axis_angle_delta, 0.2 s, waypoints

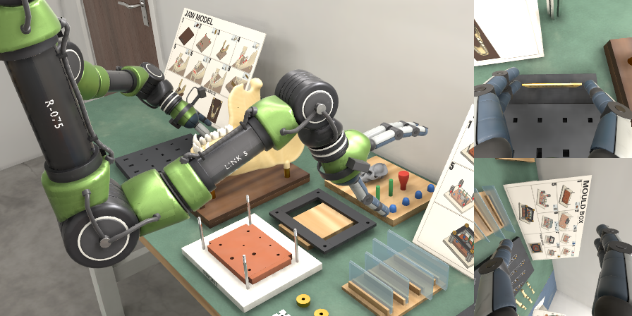R 586 -334 261, 86 -18 -48, 49 -1 87, 126, tips 0 -75 146, 12 74 147, -12 74 147. L 642 375 40, 64 -5 -77, -17 -98 -8, 101, tips 0 59 146, 12 -59 146, -12 -59 147. Base. Camera -93 -938 809, 45 74 -49, 82 -57 -10

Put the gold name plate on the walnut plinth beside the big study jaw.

right position: 0.0 0.0 0.0; thumb: 0.0 0.0 0.0; index: 0.0 0.0 0.0; middle: 0.0 0.0 0.0
left position: 0.0 0.0 0.0; gripper: 8.8; thumb: 0.0 -0.9 0.1; index: 0.0 0.0 0.1; middle: 0.0 0.7 0.1
base: 0.0 0.0 0.0
